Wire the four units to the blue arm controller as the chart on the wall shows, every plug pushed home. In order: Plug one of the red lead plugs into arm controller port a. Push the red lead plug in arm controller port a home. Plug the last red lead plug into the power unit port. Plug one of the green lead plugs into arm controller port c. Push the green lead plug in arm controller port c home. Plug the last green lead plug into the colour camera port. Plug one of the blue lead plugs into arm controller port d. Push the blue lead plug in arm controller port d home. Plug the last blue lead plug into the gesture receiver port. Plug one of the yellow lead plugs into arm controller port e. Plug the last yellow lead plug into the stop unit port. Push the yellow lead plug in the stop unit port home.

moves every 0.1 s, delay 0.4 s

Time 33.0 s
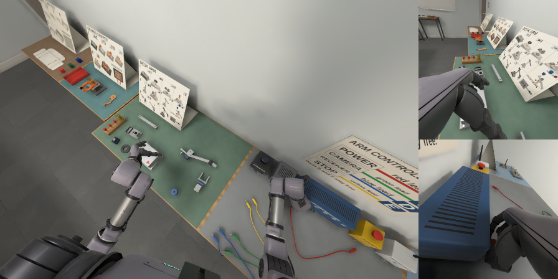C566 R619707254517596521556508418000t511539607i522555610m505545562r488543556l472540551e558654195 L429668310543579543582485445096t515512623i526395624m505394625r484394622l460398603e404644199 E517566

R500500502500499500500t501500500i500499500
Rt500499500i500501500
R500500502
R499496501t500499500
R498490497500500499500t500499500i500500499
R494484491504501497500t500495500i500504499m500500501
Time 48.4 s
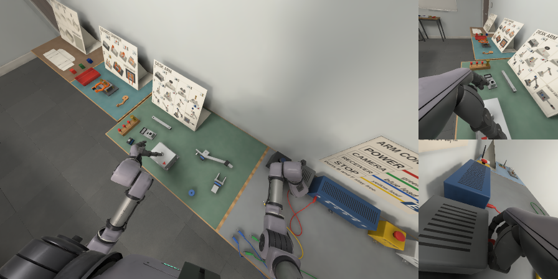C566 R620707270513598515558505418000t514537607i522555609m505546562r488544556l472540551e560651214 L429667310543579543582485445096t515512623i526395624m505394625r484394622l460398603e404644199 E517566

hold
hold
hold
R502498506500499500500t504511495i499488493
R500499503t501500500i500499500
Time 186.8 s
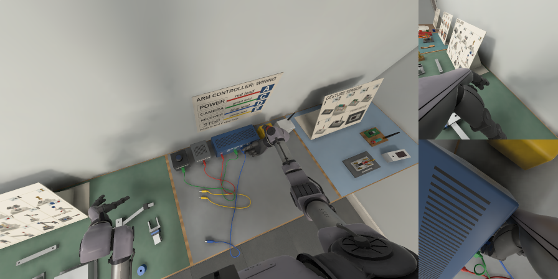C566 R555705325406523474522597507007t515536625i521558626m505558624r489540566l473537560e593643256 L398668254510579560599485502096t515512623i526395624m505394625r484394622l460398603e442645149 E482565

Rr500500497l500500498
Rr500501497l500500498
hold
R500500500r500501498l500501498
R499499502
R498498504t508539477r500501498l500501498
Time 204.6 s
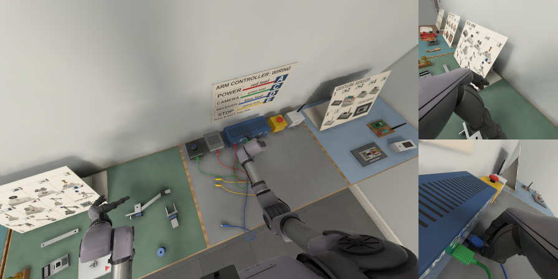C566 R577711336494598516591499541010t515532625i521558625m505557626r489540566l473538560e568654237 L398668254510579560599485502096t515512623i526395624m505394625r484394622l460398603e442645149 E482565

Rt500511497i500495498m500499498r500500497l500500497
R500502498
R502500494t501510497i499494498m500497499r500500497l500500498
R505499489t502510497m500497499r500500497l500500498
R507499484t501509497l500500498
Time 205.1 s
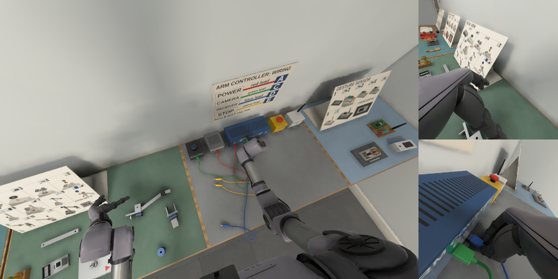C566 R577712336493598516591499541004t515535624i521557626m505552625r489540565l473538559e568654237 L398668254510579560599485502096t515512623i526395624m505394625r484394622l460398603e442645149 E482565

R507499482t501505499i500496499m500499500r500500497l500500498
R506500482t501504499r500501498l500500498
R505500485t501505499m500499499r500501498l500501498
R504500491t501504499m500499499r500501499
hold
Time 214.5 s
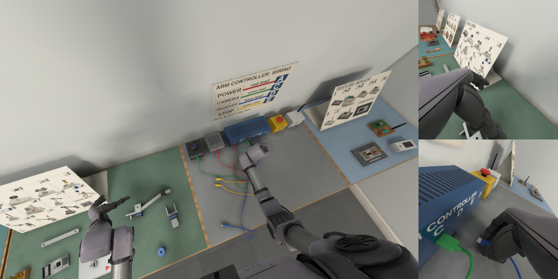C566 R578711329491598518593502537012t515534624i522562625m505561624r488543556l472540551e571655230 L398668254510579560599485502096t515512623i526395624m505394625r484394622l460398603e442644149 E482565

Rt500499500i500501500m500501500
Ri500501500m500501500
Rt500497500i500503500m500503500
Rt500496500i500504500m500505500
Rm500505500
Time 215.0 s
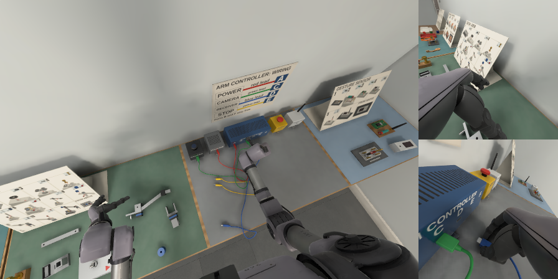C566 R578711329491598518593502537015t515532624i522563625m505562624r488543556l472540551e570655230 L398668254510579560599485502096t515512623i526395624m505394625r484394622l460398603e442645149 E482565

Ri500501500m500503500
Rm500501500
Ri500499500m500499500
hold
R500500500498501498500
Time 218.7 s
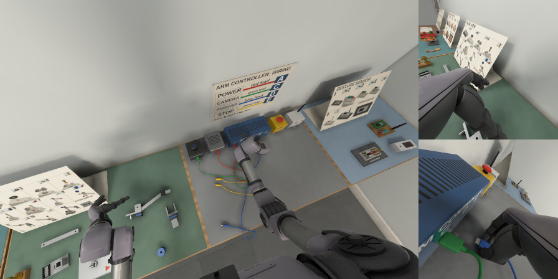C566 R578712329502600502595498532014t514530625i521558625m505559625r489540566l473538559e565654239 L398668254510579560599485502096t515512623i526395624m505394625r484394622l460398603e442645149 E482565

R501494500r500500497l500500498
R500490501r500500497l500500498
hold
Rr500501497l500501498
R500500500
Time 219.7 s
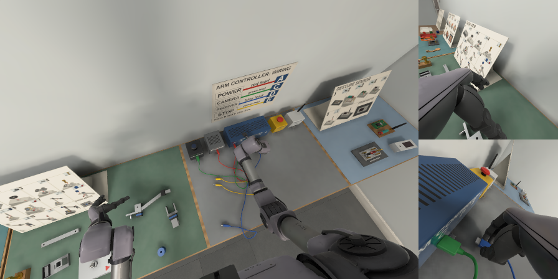C566 R579709329502600502595497532012t514532624i521558625m505558625r488541557l473539553e565654238 L398668254510579560599485502096t515512623i526395624m505394625r484394622l460398603e442644149 E482565

R498490507503498501500
R497487510504498500500
R497488511503498500500
R496492513502499500500
R496497513
R495499511
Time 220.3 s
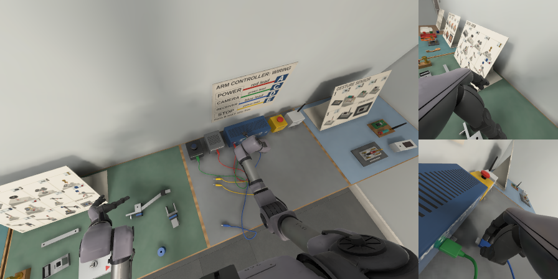C566 R578707330501600505594497533012t514532624i521558625m505558625r488542556l472539551e565654238 L398668254510579560599485502096t515512623i526395624m505394625r484394622l460398603e442644149 E482565

R497500507
R499500503
R500500501
hold
hold
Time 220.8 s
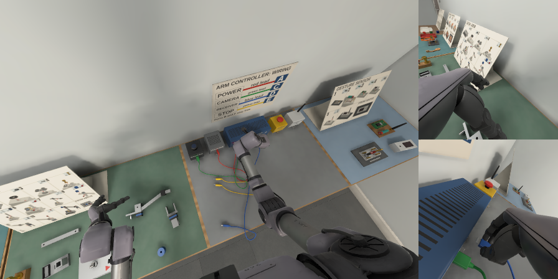C566 R576703337502600508594496535012t514532624i521558625m505558625r488542556l472539551e563653243 L398668254510579560599485502096t515512623i526395624m505394625r484394622l460398603e442645149 E482565

R498500504
R497500508
R497500509
R497500508
R498500506
R499500504
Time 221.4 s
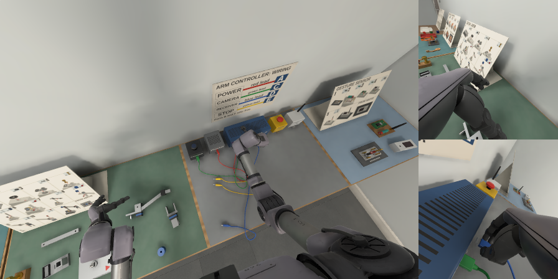C566 R575703338502600508594496535012t514532624i521558625m505558625r488542556l472539551e563653244 L398668254510579560599485502096t515512623i526395624m505394625r484394622l460398603e442644149 E482565

hold
hold
R500500502
hold
R500500502
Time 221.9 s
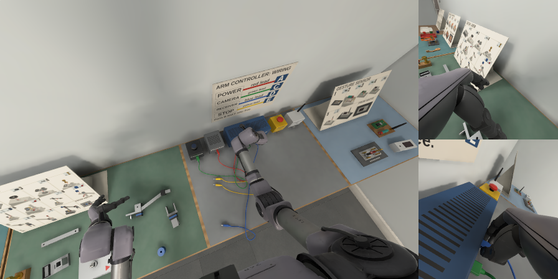C566 R574703341502600508594496535012t514532624i521558625m505558625r488542556l472539551e561652248 L398668254510579560599485502096t515512623i526395624m505394625r484394622l460398603e442644149 E482565

hold
hold
hold
R500499500
R500499498
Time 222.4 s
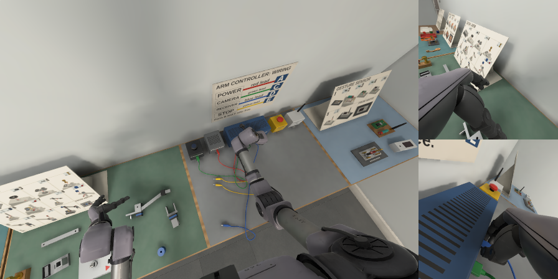C566 R574703342502600508594496535012t513532624i521558625m505559625r488542556l472539551e561652248 L398668254510579560599485502096t515512623i526395624m505394625r484394622l460398603e442644149 E482565

R500499497
R500499497
hold
hold
hold
R499499501
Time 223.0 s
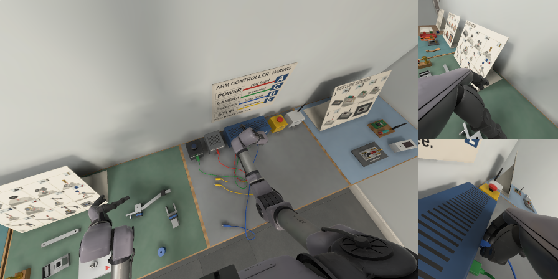C566 R574703341502600508594496535012t514532624i521558625m505559625r488542556l472539551e562652247 L398668254510579560599485502096t515512623i526395624m505394625r484394622l460398603e442644149 E482565

hold
R499500502
R499500503
hold
R499499503
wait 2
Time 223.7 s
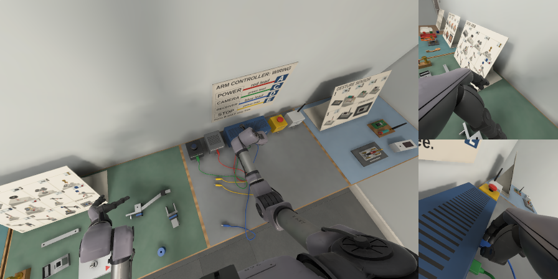C566 R574703341502600508594496535012t514532624i521558625m505559625r488542556l472539551e561652247 L398668254510579560599485502096t515512623i526395624m505394625r484394622l460398603e442644149 E482565

R500500499
R502500496t505524492i499489496m500490496r500501500l500501500
R504501491
R505501488
R503501491
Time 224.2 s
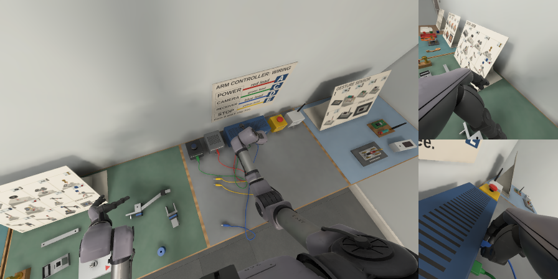C566 R574703342502600508594496535012t513532624i521558625m505559625r488542556l472539551e561651248 L398668254510579560599485502096t515512623i526395624m505394625r484394622l460398603e442644149 E482565

hold
hold
hold
R500501503
R499501507
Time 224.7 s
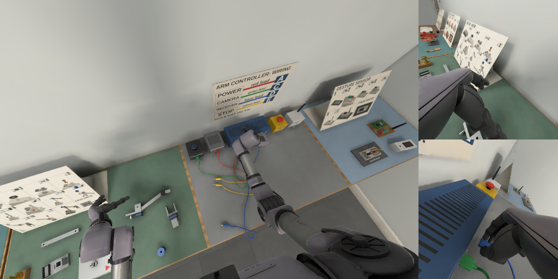C566 R575703338502600508594496535012t515532624i521559625m505559625r488543556l472540551e563653244 L398668254510579560599485502096t515512623i526395624m505394625r484394622l460398603e442644149 E482565

R498501509
R498500508
R498500505
R499500503
R499500503
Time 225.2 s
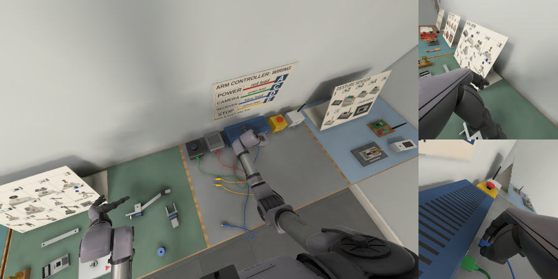C566 R575703339502600508594496535012t515532624i521559625m505559625r488543556l472540551e563652245 L398668254510579560599485502096t515512623i526395624m505394625r484394622l460398603e442644149 E482565

R499500503
hold
hold
hold
R499499502
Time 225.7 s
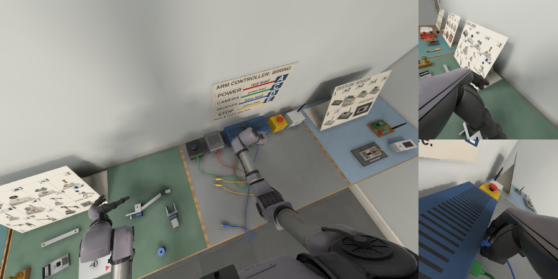C566 R574704341502600508594496535012t515532625i521558625m505559625r488543556l472540551e561652248 L398668254510579560599485502096t515512623i526395624m505394625r484394622l460398603e442644149 E482565

R499499503
hold
R498499504
hold
hold
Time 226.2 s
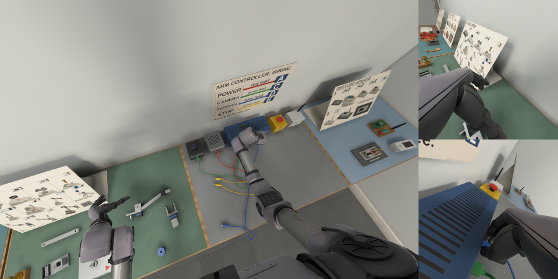C566 R574704342502600508594496535011t514532624i521558625m505558625r488543556l472540551e561651248 L398668254510579560599485502096t515512623i526395624m505394625r484394622l460398603e442644149 E482565

hold
R498498504
R498498505
R498498506
R497498506
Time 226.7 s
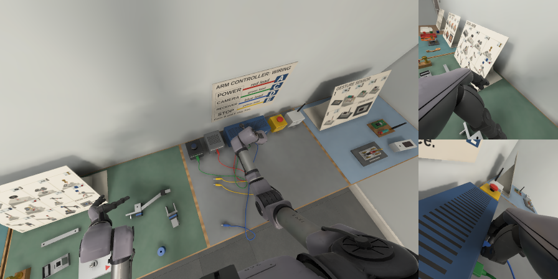C566 R574704342502600508594496535011t514532624i521558625m505559626r488543556l472540551e561651249 L398668254510579560599485502096t515512623i526395624m505394625r484394622l460398603e442644149 E482565

hold
hold
hold
R497498505t507532486i499483493m500484492
R497498506t508535483i498481492m500483491
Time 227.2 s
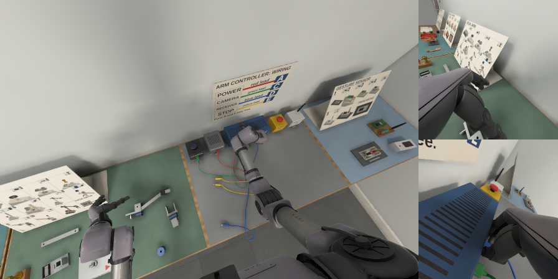C566 R574703343502600507594496535011t513532624i521558625m505559626r488543556l472540551e561651250 L398668254510579560599485502096t515512623i526395624m505394625r484394622l460398603e442644149 E482565

R497497507t508536483i498480492m500482491
R496497507t508536483
R496497508
R496497508i498480491m500482490
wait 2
R495498508
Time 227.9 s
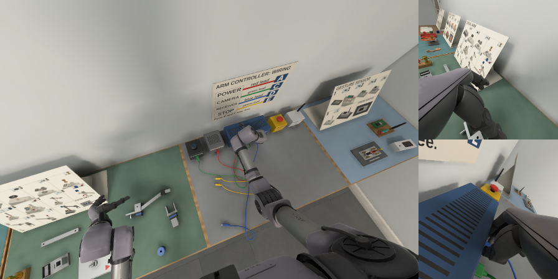C566 R574703343502600507594496535011t513533624i521558626m505559625r488543556l472540551e560651250 L398668254510579560599485502096t515512623i526395624m505394625r484394622l460398603e442644149 E482565

Rt510537482m500482491
R495498509
R494498510
R494497510
R495497510t506537483i498481492
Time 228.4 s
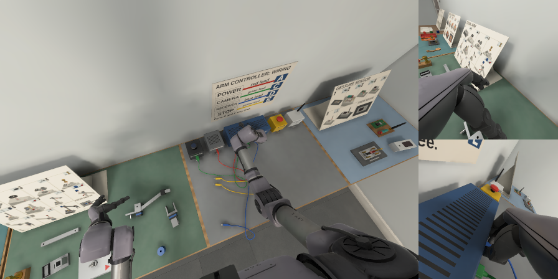C566 R574703343502600507594495535011t512533624i521558626m505559625r488543556l472540551e560651251 L398668253510579560599485502096t515512623i526395624m505394625r484394622l460398603e442644149 E482565

hold
hold
R497499505500500500500t505529488i499485494m500486493
R499499502t502510497i500495498m500495498
R499500502t500499500i500501500m500500499
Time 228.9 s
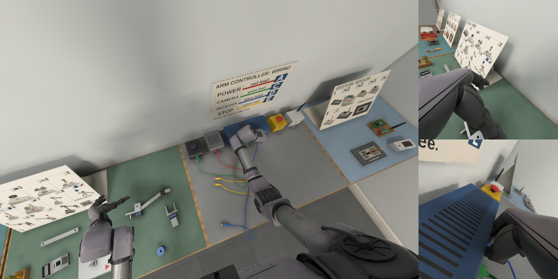C566 R573703344502600507594496534011t514533624i521558626m505559625r488543556l472540551e560650251 L398668253510579560599485502096t515512623i526395624m505394625r484394622l460398603e442644149 E482565

R499499502m500501500
R499494502t500499500i500501500
R500489500501499501500i500501500m500501500
R504485493506499503500t500498500i500502500m500503500
R508485484513499506500t501495500i501508500m500506500r500499503l500499502
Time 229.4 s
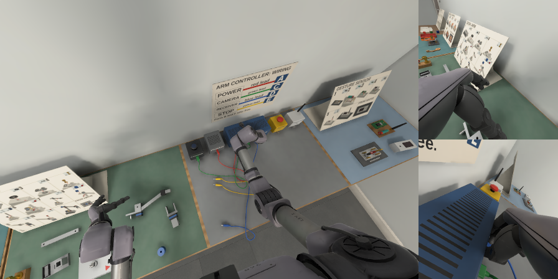C566 R574703343502600508594496533013t513531624i521559626m505560626r488543556l472540551e560651250 L398668254510579560599485502096t515512623i526395624m505394625r484394622l460398603e442644149 E482565

R511490475518500509500t501494500i501509500m500507500r500499505l500499504
R512494473521500510500t502496500r500499505l500499504
R509497479517499508500i500503500r500499505l500499505
R505498487511499506500t501500500r500499505l500499504
R502498495506500503500r500498504l500499504
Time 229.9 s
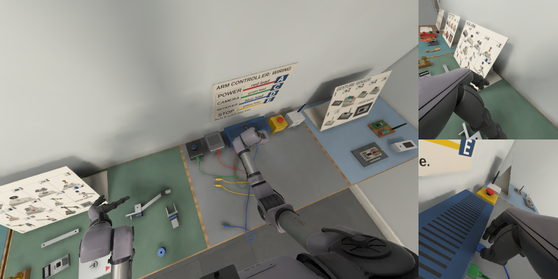C566 R575698341497598517594497534019t513529625i522562626m505563626r488543557l472540551e564653242 L398668254510579560599485502096t515512623i526395624m505394625r484394622l460398603e442645148 E482565

hold
hold
hold
R498502504495500499500t500501500i500499500
R496504510489500497500
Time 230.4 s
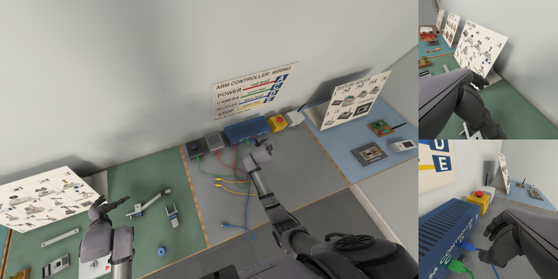C566 R578695332485590541594500534029t515525625i522569626m505568626r489541565l473538558e575655223 L398668254510579560599485502096t515512623i526395624m505394625r484394622l460398603e442644149 E482565

R492505519483500494500
R490507523479500492500
R491509520482500493500
R494512514487500495500
R497513507
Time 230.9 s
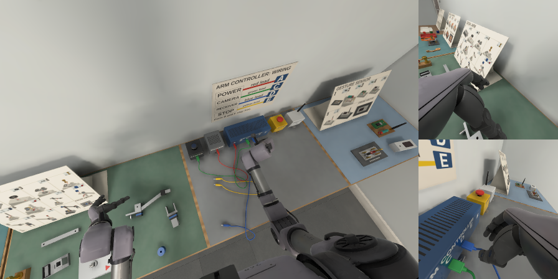C566 R578696334487593535594501534028t515526625i522568626m505568626r489540566l473538559e573655228 L398668254510579560599485502096t515512623i526395624m505394625r484394622l460398603e442644149 E482565

R498512504
hold
R500502500
hold
hold
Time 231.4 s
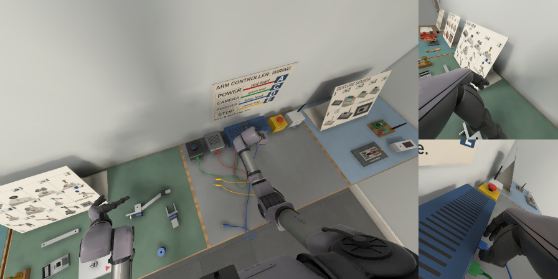C566 R574702342496599509594500534027t515526625i522568626m505568626r489540566l473538559e563652247 L398668254510579560599485503096t515512623i526395624m505394625r484394622l460398603e442645149 E482565

Rt500504500i499495500m500496500
Rt500505500i499493500m500494500
Rt500505500i499493500
Rt500505500i499493500m500494500
Rt500500499i499493500m500494500
Rt500499500m500494500
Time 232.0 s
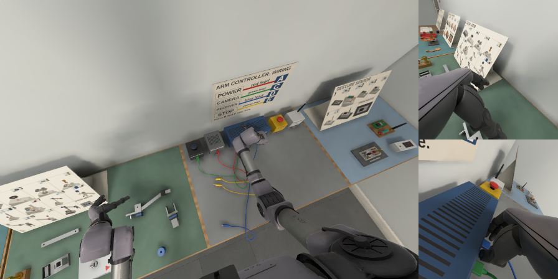C566 R574704342496599510594500534026t515526625i522567626m505568626r489540566l473538559e563652247 L398668254510579560599485502096t515512623i526395624m505394625r484394622l460398603e442644149 E482565

Rt501507498i500494498m500497498
Rt502521494i499491496m500495496r500501498l500500498
Rt503532488i499486494m500490494r500500497
Rt503533486i499483493m500488494l500500497
R500500501m500487494r500500497
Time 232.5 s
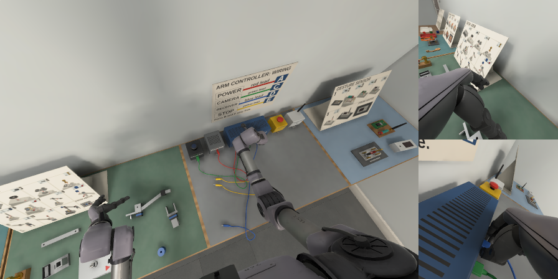C566 R574704342497599510594500534015t515529625i521558627m505559626r489540566l473538559e563652247 L398668254510579560599485502096t515512623i526395624m505394625r484394622l460398603e442644149 E482565

R500500502i499482493r500500497l500500498
R499499502t505530487i499482492l500500498
R498499503m500486493r500500497l500500498
R498498504
R497498505r500501497l500501498
